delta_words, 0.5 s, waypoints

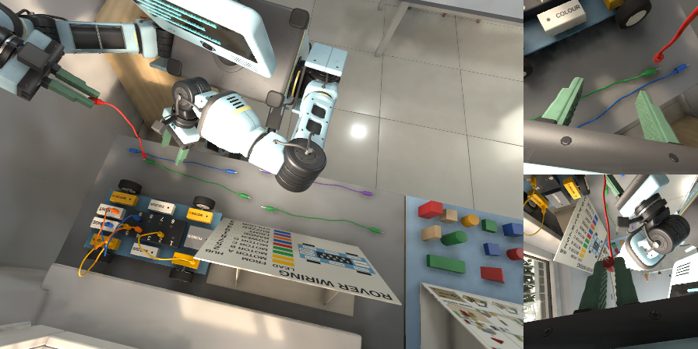R -320 456 352, 74 64 -19, 25 0 97, 11. L -227 716 370, -40 86 -32, -62 0 79, 65. Base. Camera 1565, 4 92 39, 100 -5 0

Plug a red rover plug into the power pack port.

R up 43 tipaway 1 tipleft 5 close 11 L right 17 away 16 tipaway 0 B500500500
